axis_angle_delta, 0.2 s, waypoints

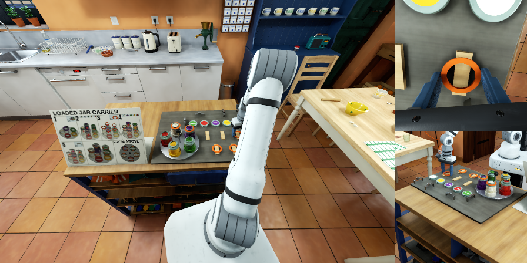R 492 -286 31, 0 0 -100, -6 -100 0, 55. Camera 0 127 686, 65 -20 -73, -29 -96 0

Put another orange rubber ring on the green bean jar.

position: 0.0 0.2 1.7; rotation: -0.33 -0.47 0.82 0.6; gripper: 5.3
